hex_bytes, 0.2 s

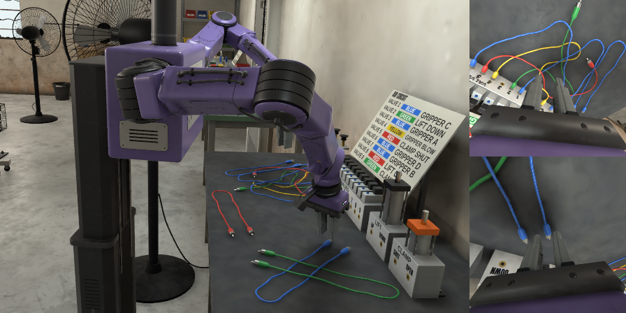R 262 498 998, 18 96 20, -73 0 68, 23. L 182 377 1378, 6 100 4, -54 0 84, 23. Base. Camera 541, 2 30 95, 100 -5 0

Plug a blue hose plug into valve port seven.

81F7FD83A7F68027E4C14800800800800800800C03800800800
